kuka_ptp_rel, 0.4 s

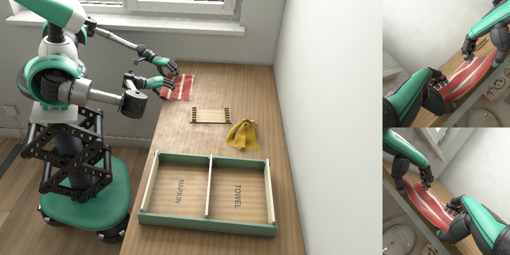R joints 80 13 -106 105 -4 -87 103, 503 92 24, 53 6 -85, 84 9 53, 53, tips 15 13 124, 21 82 126, 4 81 125, -13 81 122, -27 82 109. L joints 42 72 -57 106 127 -7 -60, 549 220 25, 42 -33 -85, -66 53 -53, 51, tips 15 -15 124, 21 -81 125, 4 -81 125, -12 -81 122, -27 -83 109. Torso joints 213. Base. Camera 331 -1283 975, 16 73 -66, 98 -22 0

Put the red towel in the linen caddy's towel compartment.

R: PTP_REL {A1 0.36, A2 0.31, A3 0.64, A4 0.66, A5 0.89, A6 -0.07, A7 -0.56}
R: GRIP(34.7)
R: SET_thumb({thumb_x 0.5, thumb_y 7.9, thumb_z -1.0})
R: SET_index({index_x 0.0, index_y -5.3, index_z -0.5})
R: SET_middle({middle_x -0.1, middle_y -3.3, middle_z -0.5})
R: SET_ring({ring_x 0.0, ring_y -4.1, ring_z 0.0})
R: SET_little({little_x 0.0, little_y -3.9, little_z 0.0})
L: PTP_REL {A1 7.16, A2 1.52, A3 -7.60, A4 0.41, A5 6.87, A6 0.96, A7 -4.54}
L: GRIP(45.9)
L: SET_thumb({thumb_x 0.0, thumb_y 2.8, thumb_z 0.1})
L: SET_index({index_x 0.0, index_y 0.8, index_z 0.0})
L: SET_middle({middle_x 0.0, middle_y 2.0, middle_z 0.1})
L: SET_ring({ring_x 0.0, ring_y -1.0, ring_z -0.9})
L: SET_little({little_x 0.0, little_y -1.5, little_z 0.4})
SET_torso({t1 -1.1})
